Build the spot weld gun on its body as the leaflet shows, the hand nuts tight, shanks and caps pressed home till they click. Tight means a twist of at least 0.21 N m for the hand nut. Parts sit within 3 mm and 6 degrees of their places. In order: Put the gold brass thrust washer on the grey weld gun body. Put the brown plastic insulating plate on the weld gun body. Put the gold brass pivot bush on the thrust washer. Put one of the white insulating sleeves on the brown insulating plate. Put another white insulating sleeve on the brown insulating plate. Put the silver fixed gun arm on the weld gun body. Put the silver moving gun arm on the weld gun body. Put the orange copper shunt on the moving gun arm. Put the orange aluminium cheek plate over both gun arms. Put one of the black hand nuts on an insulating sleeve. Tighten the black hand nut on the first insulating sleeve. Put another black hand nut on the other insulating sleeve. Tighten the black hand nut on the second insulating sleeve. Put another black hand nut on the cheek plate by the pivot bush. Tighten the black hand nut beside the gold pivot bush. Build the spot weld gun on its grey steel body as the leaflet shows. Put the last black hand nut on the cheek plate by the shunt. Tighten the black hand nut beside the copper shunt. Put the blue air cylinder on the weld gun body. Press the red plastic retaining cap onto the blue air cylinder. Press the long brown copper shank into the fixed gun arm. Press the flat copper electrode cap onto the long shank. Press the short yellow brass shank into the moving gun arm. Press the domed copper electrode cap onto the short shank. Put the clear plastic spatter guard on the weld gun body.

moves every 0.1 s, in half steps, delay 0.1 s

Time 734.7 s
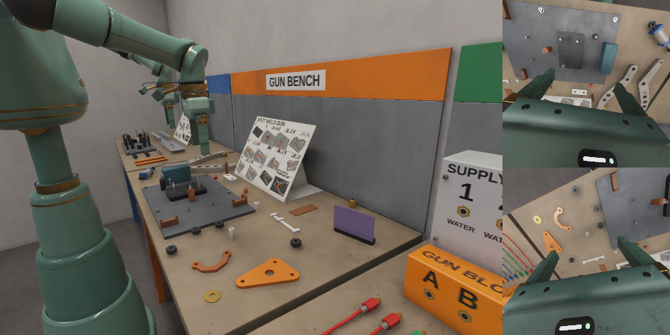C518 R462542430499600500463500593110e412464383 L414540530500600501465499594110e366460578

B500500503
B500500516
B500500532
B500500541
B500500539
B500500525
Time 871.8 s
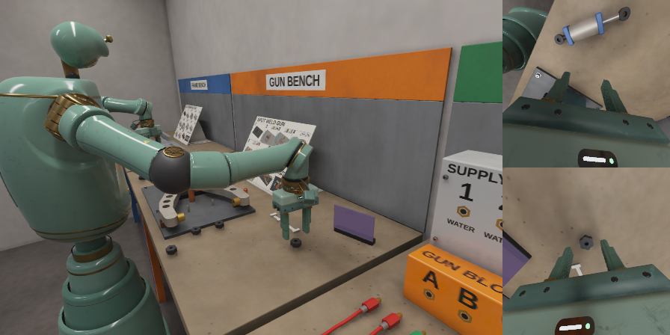C518 R521601418500600499410500457052e457541385 L375580579512599494557498582059e299516597

R498512500
R498526500
R498532498
R500528498
R500520498
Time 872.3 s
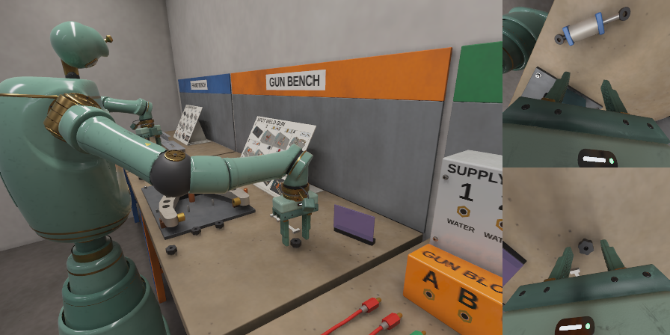C518 R521606417500600499410500457052e456543385 L375580579512599494557498582059e299516597

R498514500
hold
hold
hold
R500498500500500500460
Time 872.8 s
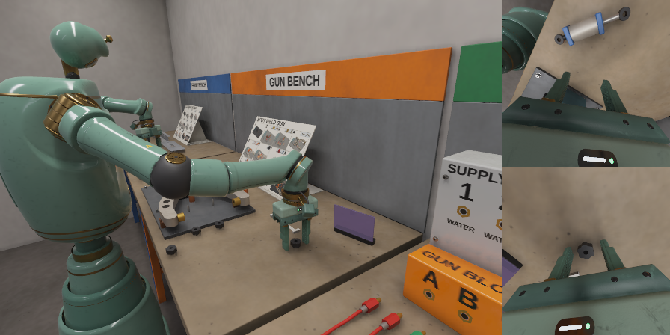C518 R521609417500600499410500457052e456544386 L375580579512599494557498582059e299516597

R500500500500500500460
R500500500500500500468
hold
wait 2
R491478509
R477458521500496500500
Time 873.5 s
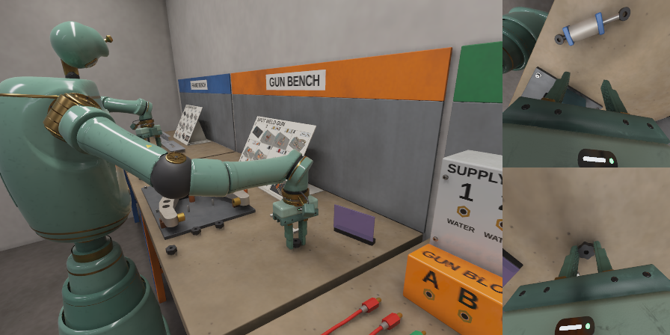C518 R521609418500600499410500457028e456544386 L375580579512599494557498582059e299516597

R455454542500482500500
R434460560502464500500
R425470565502446502500
R425478563500434502500
R427482563500428502500
